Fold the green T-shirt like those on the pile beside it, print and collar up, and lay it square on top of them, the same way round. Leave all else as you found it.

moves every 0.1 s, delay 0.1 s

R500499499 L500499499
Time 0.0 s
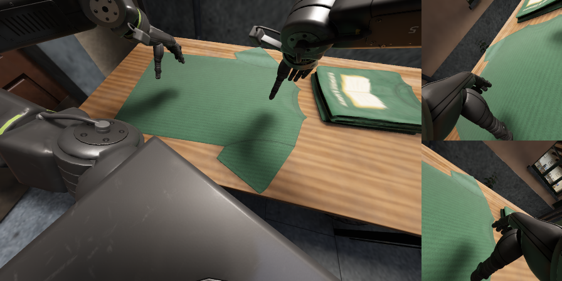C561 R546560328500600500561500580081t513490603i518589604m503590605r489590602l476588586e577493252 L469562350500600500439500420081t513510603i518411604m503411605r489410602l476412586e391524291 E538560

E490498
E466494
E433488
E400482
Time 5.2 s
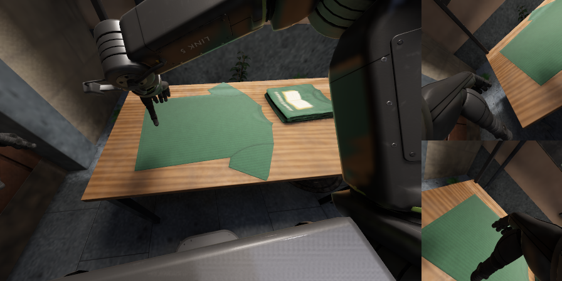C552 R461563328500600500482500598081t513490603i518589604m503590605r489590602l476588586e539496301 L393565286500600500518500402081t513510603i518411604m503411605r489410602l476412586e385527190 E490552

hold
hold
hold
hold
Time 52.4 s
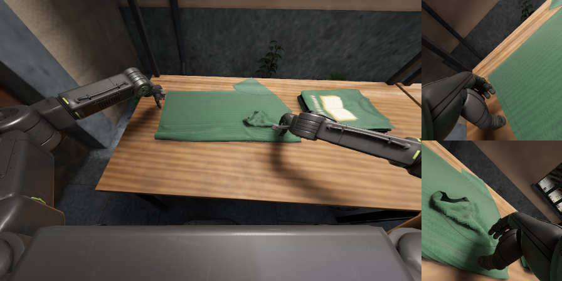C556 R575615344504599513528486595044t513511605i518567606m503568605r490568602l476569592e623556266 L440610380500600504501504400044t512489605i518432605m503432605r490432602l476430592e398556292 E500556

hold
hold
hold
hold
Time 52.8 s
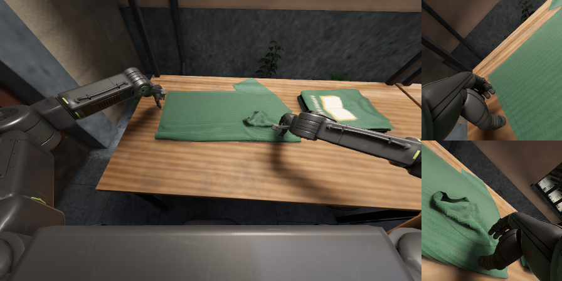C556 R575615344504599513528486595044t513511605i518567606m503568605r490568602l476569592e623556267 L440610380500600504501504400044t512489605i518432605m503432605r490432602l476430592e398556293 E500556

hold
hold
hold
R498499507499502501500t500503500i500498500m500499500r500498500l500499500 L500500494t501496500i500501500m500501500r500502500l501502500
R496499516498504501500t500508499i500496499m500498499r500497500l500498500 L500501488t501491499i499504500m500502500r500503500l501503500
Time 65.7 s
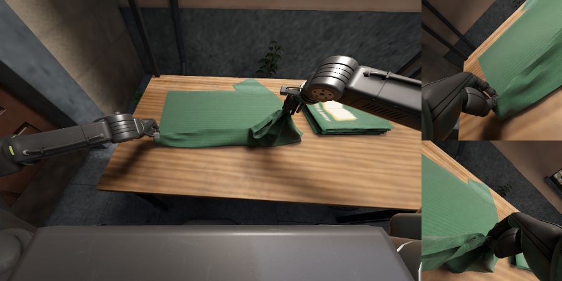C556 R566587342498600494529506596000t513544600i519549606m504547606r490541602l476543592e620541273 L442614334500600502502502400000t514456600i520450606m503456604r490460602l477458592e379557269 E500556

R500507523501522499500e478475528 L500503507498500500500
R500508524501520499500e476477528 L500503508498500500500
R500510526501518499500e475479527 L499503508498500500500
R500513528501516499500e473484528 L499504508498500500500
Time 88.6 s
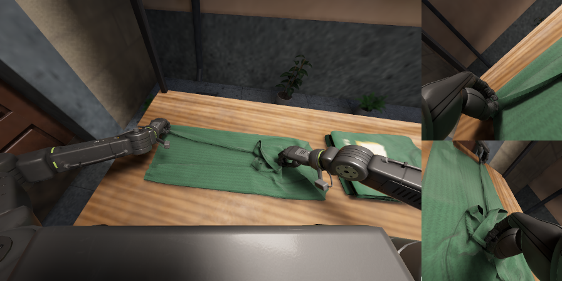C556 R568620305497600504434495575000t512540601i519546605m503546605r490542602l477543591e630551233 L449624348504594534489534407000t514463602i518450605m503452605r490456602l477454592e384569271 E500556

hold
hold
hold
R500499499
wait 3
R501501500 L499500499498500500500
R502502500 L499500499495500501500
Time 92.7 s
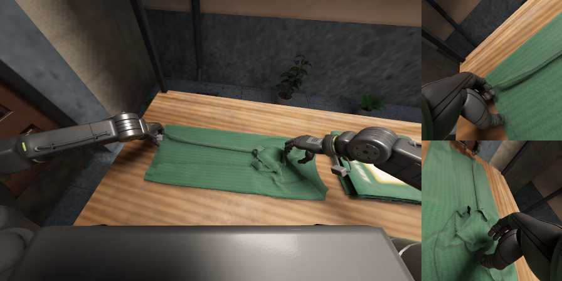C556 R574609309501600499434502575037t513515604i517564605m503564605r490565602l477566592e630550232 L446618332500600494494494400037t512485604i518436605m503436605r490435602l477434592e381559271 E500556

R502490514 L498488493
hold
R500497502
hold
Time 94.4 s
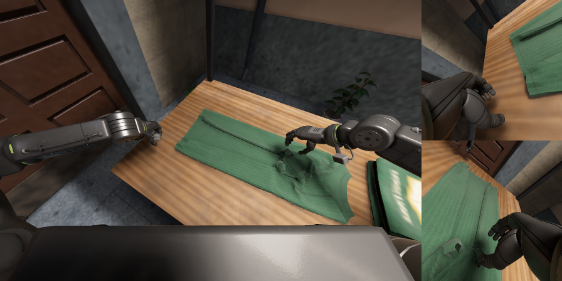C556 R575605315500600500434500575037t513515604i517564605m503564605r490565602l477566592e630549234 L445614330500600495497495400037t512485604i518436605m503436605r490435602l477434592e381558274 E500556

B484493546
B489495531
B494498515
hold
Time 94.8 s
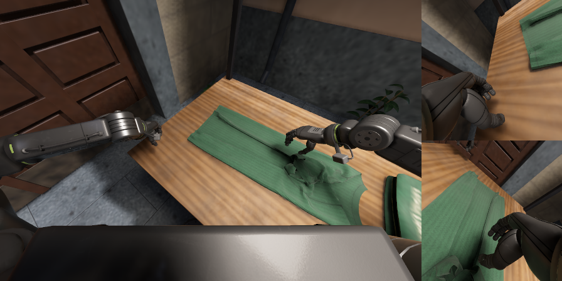C556 R575605316500600500434500575037t513515604i517564605m503564605r490565602l477566592e630549237 L445614330500600495497495400037t512485604i518436605m503436605r490435602l477434592e380558271 E500556

hold
hold
hold
hold
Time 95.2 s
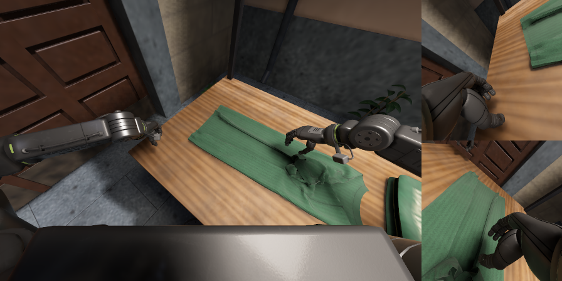C556 R575605315500600500434500575037t513515604i517564605m503564605r490565602l477566592e630549236 L445614330500600495497495400037t512485604i518436605m503436605r490435602l477434592e380558269 E500556

R493499507t500498500i500502500m500502500r500502500l500502500 L505499500500498500500t500502500i500499500m500498500r500498500l500498500
R487500517500499500500 L510500503501495500500
R479500528500498500500 L516500506501493500500r500499500
R475501535500497500500 L519500507501491500500
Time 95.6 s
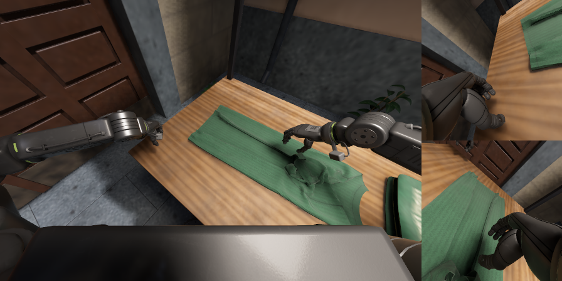C556 R573605318500600500434500575040t513513604i518565605m503566605r490566602l477568592e630549239 L447614330500600495499495400040t512487604i518435605m503434605r490434602l477433592e380558271 E500556

R471501539500497500500 L522500507501490500500e519504528
R468501542501497500500 L524500507501489500500e523500532
R465501545501497500500 L526500507502488500500e527490537
R463502547501497500500 L528500508502487500500e531475542
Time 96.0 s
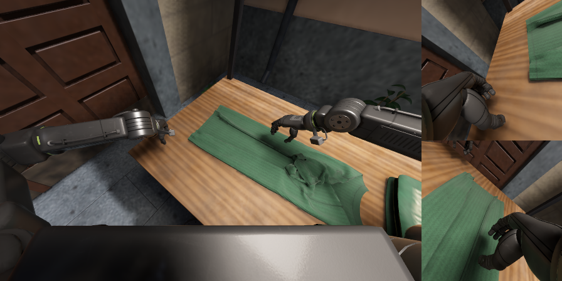C556 R564606330500600499431500573041t513513604i518566605m503566605r490566602l477568592e627546255 L454614333500600496510496401040t512487604i518435605m503434605r490434602l477432592e385560278 E500556

R461503549501496500500 L528500508502486501500e536463545
R460504549501496500500 L527500508502485501500e542456545
R460504549501496500500 L525500508502484501500e547455541
R460505548501496500500 L524500507502484501500e548458536
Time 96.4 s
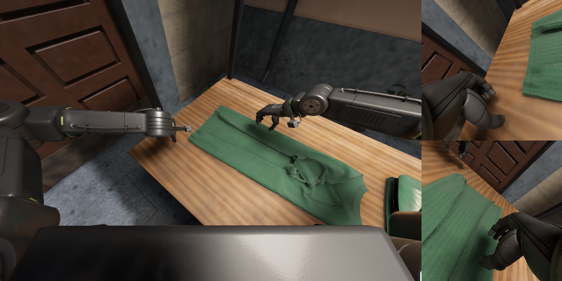C556 R553607345500600499428501570041t513513604i518566605m503566605r490566602l477568592e620543274 L463615335501600498525498403040t512487604i518435605m503434605r490434602l477432592e395551291 E500556

R460506547501496500500 L523500507502484501500e549463531
R460506545502496501500 L522500506502484501500e549468526
R461508543502496501500 L522502505502485501500e547474522
R462510540502496501500 L521503504501486501500e545479518
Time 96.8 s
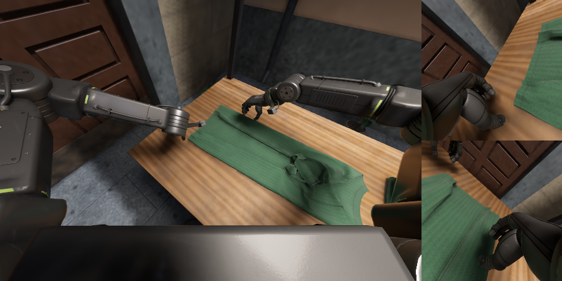C556 R541609359500600499425501567041t513513604i518566605m503566605r490566602l477568592e608544290 L470615338500600500541500409040t512487604i518435605m503434605r490434602l477432592e410539302 E500556

R464511538502496501500 L520505504501487501500e543485515
R465513536502497501500 L519507503501488501500e542492513
R467515534502497501500 L518508503501489501500e539494511
R469516531502497501500 L516509502501489501500e537498509
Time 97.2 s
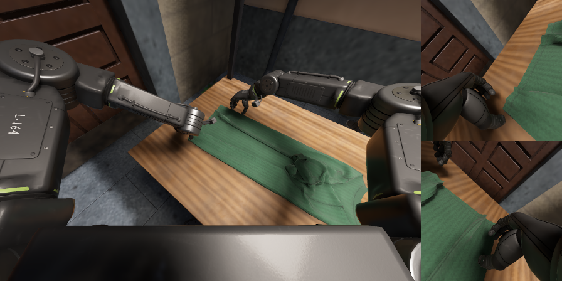C556 R529613371499600500423499563041t513513604i518566605m503566605r490566602l477568592e595548300 L476617339499600501553501415040t512487604i518435605m503434605r490434602l477432592e424534307 E500556

R471516528502497501500 L514509501501490500500e534500507
R473517525502497501500 L513509501501490500500e528500505
R476516521 L511509500501491500500e525501504
R478515518502498501500 L509509500501491500500e524504504
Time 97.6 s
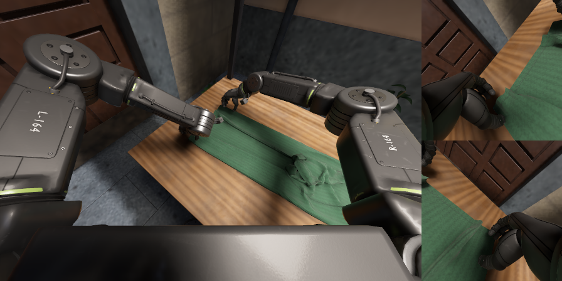C556 R520618380498600501421498561041t513513604i518566605m503566605r490566602l477568592e582554307 L480620340498600502562502422040t512487604i518435605m503434605r490434602l477432592e434533309 E500556

R481513515502498500500 L507508499501492501500e520504503
R484512512501498500500 L506507499501494501500e516503502
R490508507 L504504499501496500500
R494504503
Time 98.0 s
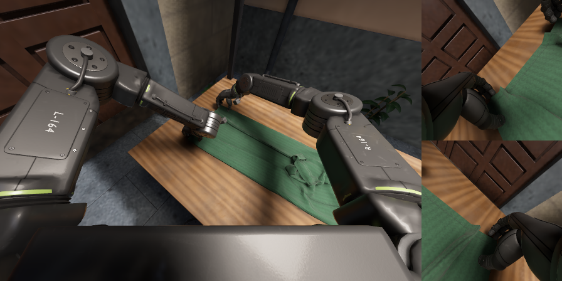C556 R515622385497600501419497559041t513513604i518566605m503566605r490566602l477568592e572559309 L483623340498600503568504427040t512487604i518435605m503434605r490434602l477432592e441534310 E500556

hold
hold
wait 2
R500500499 L500501499
R501502499 L500502499e505498500
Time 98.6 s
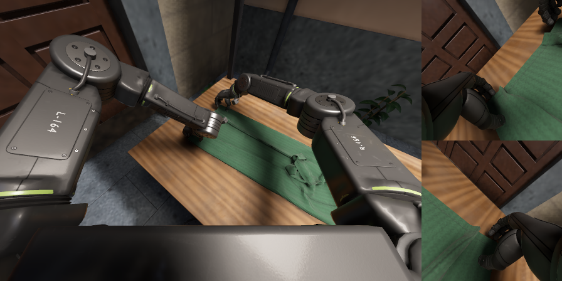C556 R514623386497600502419497559041t513513604i518566605m503566605r490566602l477568592e569560310 L483623340498600503569504428040t512487604i518435605m503434605r490434602l477432592e442534311 E500556

R501504499 L500504498e508497500
R502505498 L500506498e510497500
R502506498501500500500 L500507498e510498500
R502506498 L500507498499499500500e508503501
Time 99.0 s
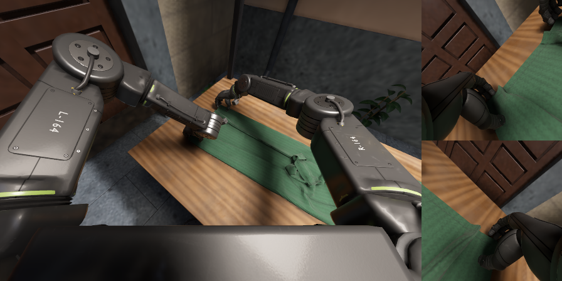C556 R514624386497600502419497559041t513513604i518566605m503566605r490566602l477568592e569561310 L483624340498600503569504428040t512487604i518435605m503434605r490434602l477432592e444533311 E500556

R502507498 L501507498
R501506498 L501507497
R501506497 L500506497
L500504498
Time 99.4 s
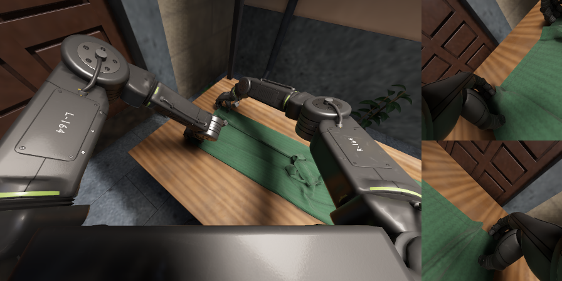C556 R515627386497600502419496559041t513513604i518566605m503566605r490566602l477568592e568563309 L484627340498600502570503428040t512487604i518435605m503434605r490434602l477432592e446534311 E500556

hold
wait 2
R500500499
R500501499 Li500500501
L500501499
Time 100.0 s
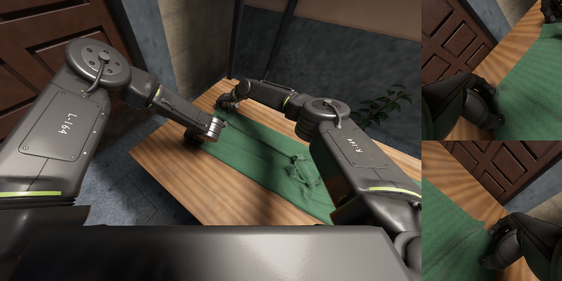C556 R515628386497600503419496559041t513513604i517566605m503566605r490566602l477568592e569564309 L484628339498600502570503429040t512487604i518434605m503434605r490434602l477432592e446535311 E500556

R500502499t500499501
L499502499
Ri500499501m501500501 Lt501501501
hold
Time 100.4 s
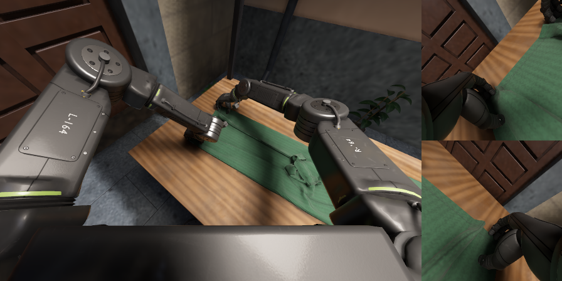C556 R515628386497600503419496559040t513513605i518566605m503566605r490566602l477568592e568564310 L484628340498600502570503429040t512487604i518434606m503434605r490434602l477432592e446535311 E500556

Lt501502501i499500500
Rt500503500i500498500m500499500r500496500l500497500 Lt500498500i500502500r500503500l500503500
R500502498t500509499i500495499m500497499r500493500l500493500 L500502499t500492499i500505499m500502500r500506500l500506500
Rt501513498i500493499m500496499 Lt501487498i500508499m500503500
Rt501510498l500495500 L500501499t501487498i500508499m500504500r500504500
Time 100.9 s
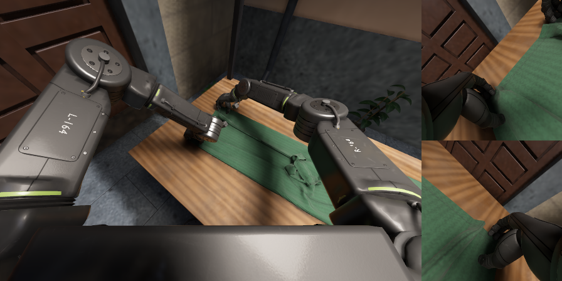C556 R515628386497600502419496559038t513514605i518565606m504565605r490563602l477565592e568564310 L484628340498600502570503429039t513486605i518435606m503434605r490436602l477435592e446535311 E500556

Rt501511498i500494499m500497500r500497500l500496500 Lt501485496i499509498m500505499r500503500l500503500
R500501498t500505499i500496499m500497500r500497500 L500501499t500491498i500507499r500504500l500504500
R501501498t500507499i500495499m500497500r500497500l500497500 Lt500496499r500504500l500504500
Rt500505499r500497500 L501501498t500502501i500502500m500502500r500504500l500504500
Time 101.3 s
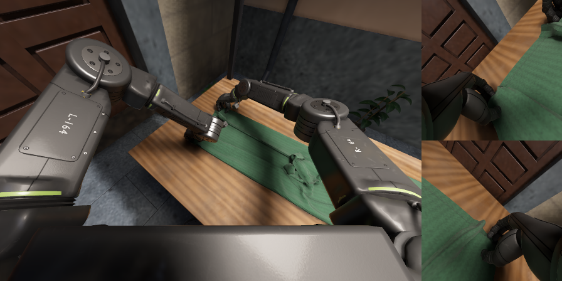C556 R515628386497600502419496559024t513523603i518559605m504561605r490558602l477559592e568564309 L484628340498600502570503429017t514471602i517443604m503439604r490441602l476440592e446535311 E500556

R501501498t500502500i500498500l500498500 L501502498t500503502m500501501r500503500
Rr500498500l500498499 Lt499504501i500500501
R500502498t500499500r500498500 Lt499504501r500502500l501502500
Rt500498500l500498500 Li500501501r500502500
Ri500500501l500499500 Lm500501500
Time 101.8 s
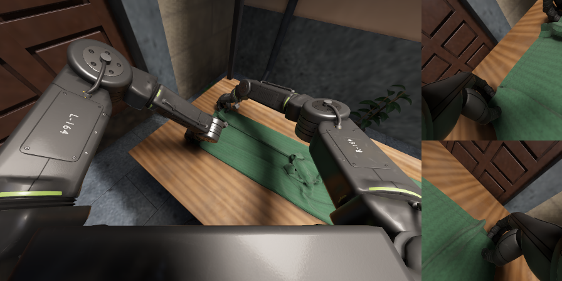C556 R515628386497600503419496559021t513525603i518557605m504560605r490555602l477556591e569564309 L484628339498600502570503429019t513474603i518444605m503441605r490446602l477444592e446536311 E500556

Rt500497501i500501500r500502500l500502500 Lt500503501i500499500r500499500l500498500
R501501498i500500501m500497501r500503500l500503500 Li500501500m500499500r500497500
R501502498t500504500i500498500m500499500r500499500l501500500 L501502498t500504501i500499500m500502500r500496500l500496500
Rt501512497i500493498m500497499 Lt499504501
R501502498t502518495i500490497m500495498r500497500l500497500 Lt499505501
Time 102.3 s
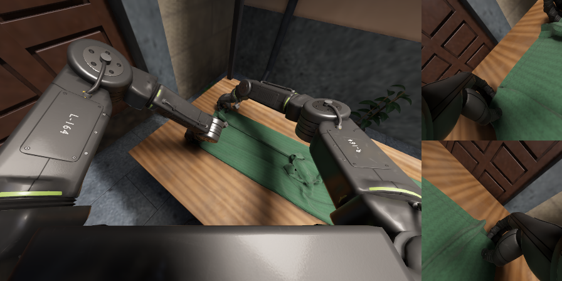C556 R516628386497600503419496559020t513525603i517556605m504559605r490555602l477557592e569564309 L484628339498600503570503429020t513475604i517444605m503442605r490444602l477442592e446536311 E500556

Rt502518494i500490497m500494499 Lt500501501i500502500m500503500r500501500l500501500
Ri500493498r500498500l500498500 Lt500494499i500503500m500501500r500505500l500505500
Rt501506498i500495499m500496500r500497500l500497500 L500501498t501486496i500508498m500503499
R500501498t500502500i500497500m500498500 L500502498t502481493i500511497m500505498r500505500l500504500
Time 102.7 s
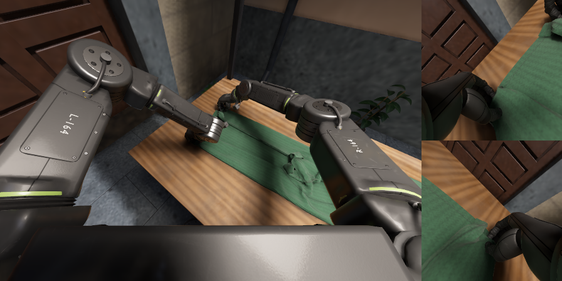C556 R516629386497600503419496559003t514537601i518550603m504555604r490553602l477554592e569564309 L484628339498600502570503429018t513474604i517444605m503444605r490445603l477444592e446535311 E500556

Rt500499501i500498500r500497500l500498500 Lt501487496i500508498m500504499l500503500
R500502498t500497501i500499500l500498500 Lt500496499i500504499
Rt500496502i500500501m500499501r500498500l500498500 Lt500502501i500502500r500501500
Rt500495502i500501501m500500501r500498500 Lt500504501i500501500m500500501r500502500l500502500
Rt500495502 Lt500505502i500500501
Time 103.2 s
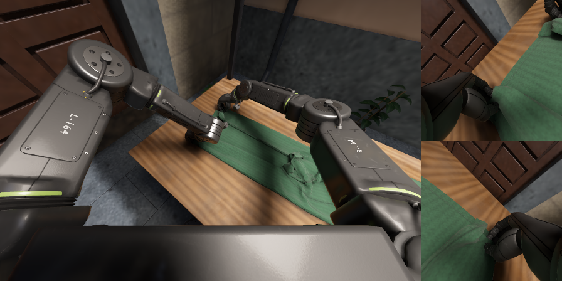C556 R516629385497600503419496559004t513535602i518549604m504554604r490550602l477551592e569564309 L484628339498600502570503429004t513464601i518449604m503447604r490449602l477448592e446536311 E500556

Rr500498500l500499500 L500502499t499505502
R501502499 Li500499501
Rt499496501 Lr500501500l500501500
Lt500502501
R501502498t499495502i500503501r500502500l500502500 Lt500504501r500499500l500499500
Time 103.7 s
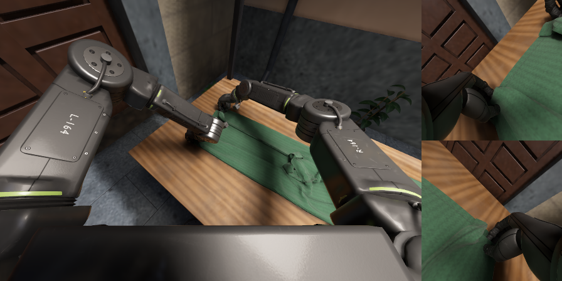C556 R516629386497600503419496559006t513533603i518549604m504554605r490548603l477550592e569564309 L484628339498600502570503429008t513469603i518449605m503447605r490451603l477449592e446536311 E500556

Rr500503500l500503500 L501502498t500503501
Rt500501500i500499500r500500499l501500500 Lt500498500i500502500m500502500r500501500l500501500
R501502498t501506498i500496499m500498500r500498500l500498500 Lt501492498i500505499m500503499
Rt501507498i500495499m500497500 Lt501491497i500506498
R501502498t501511496i500493498m500496499 Lt501486494i499509497m500505498r500502499l500502500
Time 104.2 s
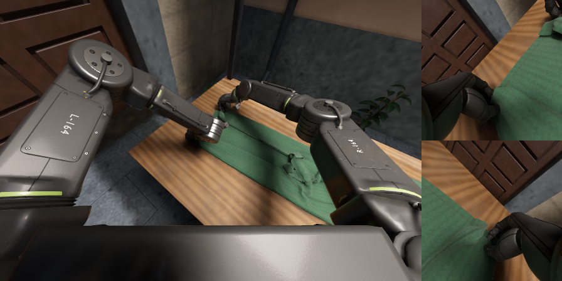C556 R516628386497600503419496559006t513533603i518549605m504554605r490549602l477551592e570564309 L485628339498600503570503429007t513467603i518449605m503448605r490451603l477450592e447536311 E500556

Rt502515494i499491497m500495499r500498500l500499500 Lt501487494i499509497
R502502498t502516493m500495498 L501502498t501486494i499510497m500505498
Ri499490497l500499500 Lt502487494r500501500
R502502498t502516493i500490496m500496499r500498499l500499500 Lt502487494
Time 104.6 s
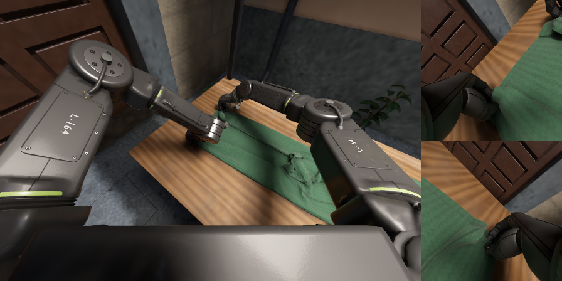C556 R516629385497600503419496559001t513536603i517548605m504551604r490548603l477549592e570564309 L485628339498600503570503429001t513463602i517450605m503449604r490453602l477452592e447536311 E500556

Ri500489496l500499500 L501502498t502487494i500511496m501505498r500501500
R502502498m500495499r500498499l500499500
Ri499488496r500498500l500499500 Lr500501500l500501500
Lt502486494
Rt502516492l500499500 L501502498
Rr500498500
Rm500495498 Lr500501500
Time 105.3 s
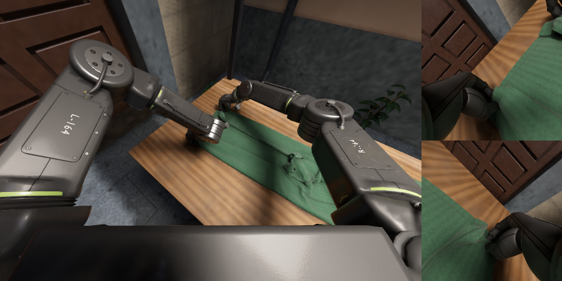C556 R516628385497600503419496559000t513537602i518549605m503550605r489546603l476547592e571564309 L485628339498600503570503429000t514463602i518450605m504450604r490454602l477453592e447536311 E500556

Ri499487495 Li499512496
hold
Rl501499500
Lm500506498
Rm501495498
hold
Lt502486493r500501500l500501500
R501501499 L500500498
R501497499 L500496498500501500500
R501492499 L500492498501502500500
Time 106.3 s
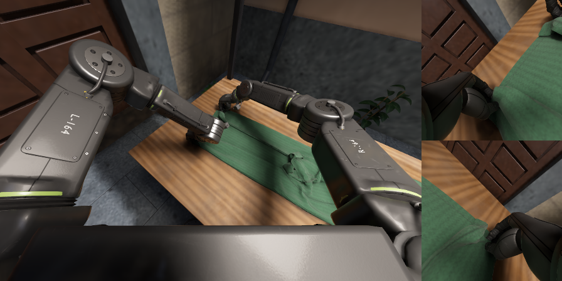C556 R516628385497600503419496558000t512537602i517549605m504550605r489545603l477545592e571564309 L485628339498600502570503429000t513463602i517450605m503450605r489455602l476454592e447536311 E500556

R501487498501501499500 L500487499501503500500
R500482498 L500482499502503499500t502485493
R499478498502502499500 L499478499502503499500i500513495
R499475498 L499477498502504498500
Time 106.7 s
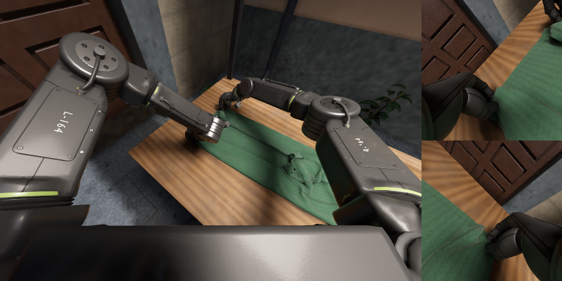C556 R516625385498600503419496559000t512537602i517549605m504549605r489544603l477545592e572562309 L485624338498600504568504427000t513463602i517450605m503452604r489455602l476454592e446533310 E500556

R499474498502502499500 L499475499502504498500
R499473499 L499475499502504498500
R500474499501501499500 L499474499503504499500e492480494
R499473499501501499500 L499474499503504499500
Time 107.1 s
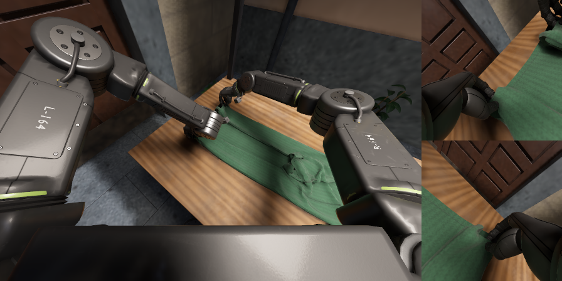C556 R516617385499600505420496561000t512537602i517549605m504549605r489544603l477545592e575557309 L485617338500600506565504424000t514462602i517450605m503452604r489455602l476454592e442528309 E500556

R499474498501501499500 L499475499503504499500
R499475498502502499500e502483502 L499475499503504498500
R499477498 L499478498
R499479499501501499500 L499479499502503499500
